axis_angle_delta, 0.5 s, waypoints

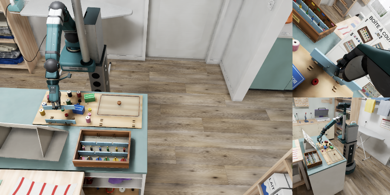R 12 617 128, 0 0 -100, -5 100 0, 0, tips 15 39 124, 22 54 125, 3 54 125. Base. Camera -447 1452 1133, -3 -68 -73, -100 -1 6

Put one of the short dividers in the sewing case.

position: 0.0 0.0 0.0; thumb: 0.1 1.7 -0.7; index: -0.1 -1.2 -0.5; middle: 0.1 -0.5 -0.3
base: -2.8 0.0 0.0
